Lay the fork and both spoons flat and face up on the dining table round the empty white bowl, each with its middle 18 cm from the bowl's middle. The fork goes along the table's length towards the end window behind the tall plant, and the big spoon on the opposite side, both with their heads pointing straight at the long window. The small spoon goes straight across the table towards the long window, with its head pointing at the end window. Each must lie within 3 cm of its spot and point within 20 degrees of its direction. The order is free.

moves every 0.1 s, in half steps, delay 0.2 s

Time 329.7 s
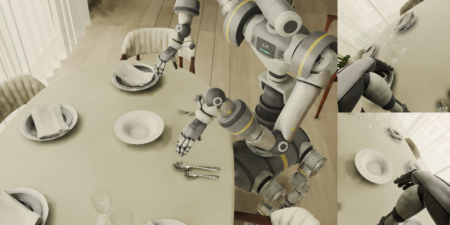C541 R502726592500600500420500440080t513490603i518589604m503589605r489590602l476588586e540622652 L522724469500600500580500560081t513510603i518411604m503411605r489410602l476412586e603728475

hold
Rm500499500
Ri498500500m500484499r500491501l500498501
Ri496500500m500463488r500464495l502480506
Ri496500500m501453468r502447473l505455497
Ri497500500m502465463r502458456l506449473
Rm501485474l503469461
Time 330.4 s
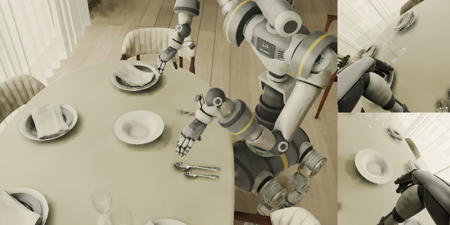C541 R502726592500600500420500440072t513490603i515589604m503561599r489564601l477575591e540622652 L522724469500600500580500560081t513510603i518411604m503411605r489410602l476412586e603728475

Rl502491469
Rm500499495l500500489
Rm500500496r500500496l501500496
R500492500r500500498e508504514 L500490500e498496509
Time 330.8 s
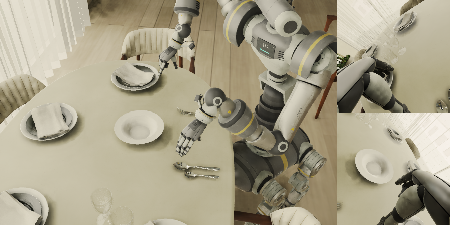C541 R502726592500600500420500440060t513489603i513589604m505536566r491534559l482533553e540622652 L522724469500600500580500560081t513510603i518411604m503411605r489410602l476412586e603728475

R501474502499500502500r500500498e520506534 L501470502499500502500e497482526
R501460502r500500498l500500499e523502543 L503454503e501464537
R503458503e516502541 L503454503e504456541
R500468500e508506535 L499472498e503462539
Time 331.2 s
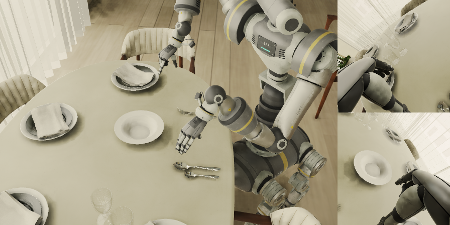C541 R502722592499600499420499440060t513489603i513589604m505537563r491533557l482533551e543622655 L522720469499600500580501560081t513510603i518411604m503411605r489410602l476412586e603726477

R497486497501500498500e503514524 L497492497501500498500e500480534
R497498497501500498500e500514513 L498506499e497498524
R500502500e501508504
hold
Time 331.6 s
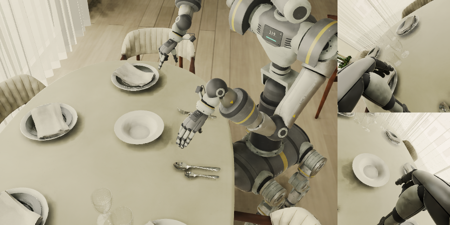C541 R502717592500600499420499440060t513489603i513589604m505537563r491533555l482533550e545624663 L522715469500600500580500560081t513510603i518411604m503411605r489410602l476412586e603719485

hold
hold
R510514493500494500500t500503501i500497501 L505482496e498488480
R525532486500486500500t500507501i500494501 L512462490e500476458
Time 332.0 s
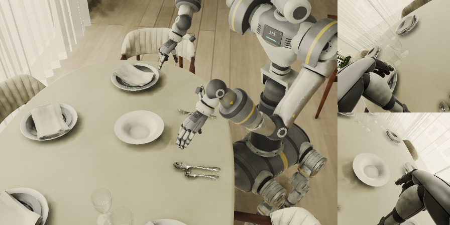C541 R502717592500600500420500440060t513489603i513589604m505537563r491533555l482533550e545625663 L522715469500600500580500560081t513510603i518411604m503411605r489410602l476412586e603719486

R538550480500478500500t500509499i500491498 L523442485e502464443
R548562477500472500500t500510494i500490493 L532428480e507454431
R557574473500468500500t500510489i500490489 L543422470e510452430
R562580471500466500500t500510488i500491489 L554424463e511460445
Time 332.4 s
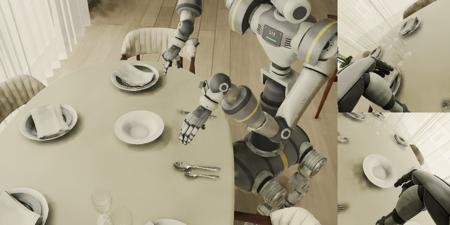C541 R508725589500600500428500431047t513498604i513580604m505537563r491533555l482533550e543630664 L525706467499600500580501560081t513510603i518411604m503411605r489410602l476412586e604715479

R564582468500464500500t500510492i500491493 L567434457e522472454
R564582470500464500500t501511496i501491497 L575446450e547468440
R562580471500464500500t500506499i500498499 L581466444e576466427
R558574470500466500500t500506498i501494498m500500499r500500499l500500499 L587484441e601466426
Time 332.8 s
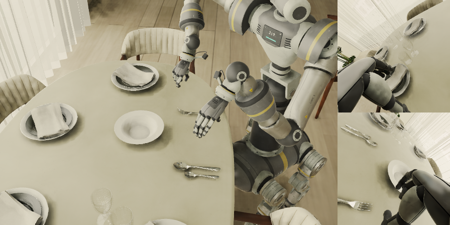C541 R521742583500600500448500414028t513511592i513567592m505537563r491533555l482533550e537646664 L538691459499600500580501560081t513510603i518411604m503410605r489410602l476412586e607707467

R551566474500470500500t500499499i500499500m501500500r500501500l501500500 L587496443e618464434
R544556479500476500500t500501500i500496501l501500500 L587498443e630456440
R535544485500480500500i500498501r500500501 L589500442e640446450
R528534488502486499500t500503500 L589500442e635448468
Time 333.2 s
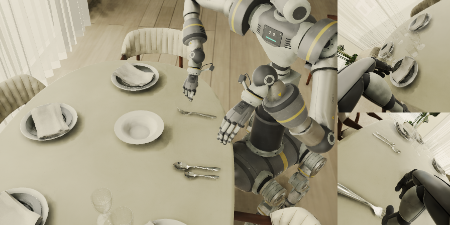C541 R532757577500600500470500405020t513516590i514562591m505537562r491534555l482533550e533664662 L556688447500600500580501560081t513510603i518411604m503410605r489410602l476412586e627700452

R514518492500492500500t501505499i501494498m500500499r500500499 L583500444e617462488
Rt501512496i502487495m500500497r500500497l500500498 L578500447
Rt500499500i500500501m499500500r500500499l499500500 L570500454
Rt500497501i499506502r500500501l500500501 L561500459
